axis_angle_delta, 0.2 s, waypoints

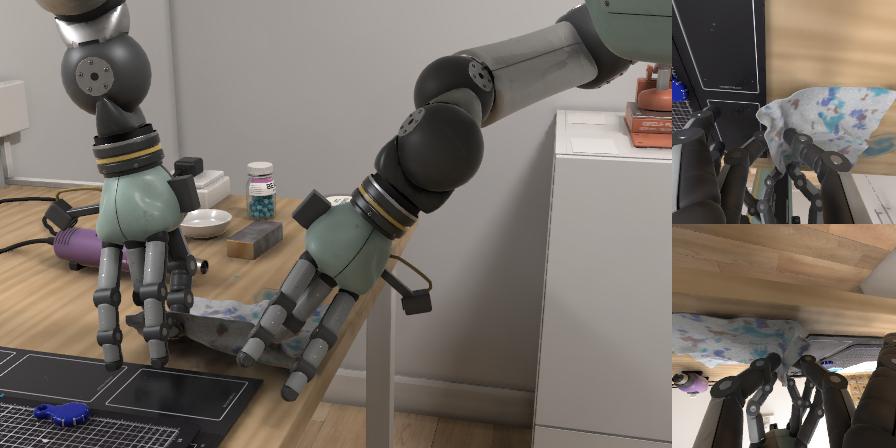R 265 346 36, 30 60 -74, -88 48 3, 3, tips 0 -12 145, 23 103 129, 0 8 147, -23 103 129. L 323 416 45, -15 -15 -98, 70 -71 0, 0, tips 0 8 145, 23 -77 145, 0 -7 148, -23 -78 145. Camera -371 639 366, 82 -48 -31, -50 -86 -1

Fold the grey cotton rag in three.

right position: -0.4 -0.8 -0.1; rotation: 0.89 -0.38 0.23 0.1; gripper: 0.3; thumb: 0.0 0.0 0.0; index: 0.0 0.1 -0.1; middle: 0.0 0.1 0.1; ring: 0.0 0.0 0.0
left position: 0.0 0.0 0.0; rotation: -0.40 -0.92 -0.02 0.5; thumb: 0.0 -2.3 -1.4; index: 0.0 -0.1 0.0; middle: 0.0 3.6 -2.4; ring: 0.0 -0.1 0.0
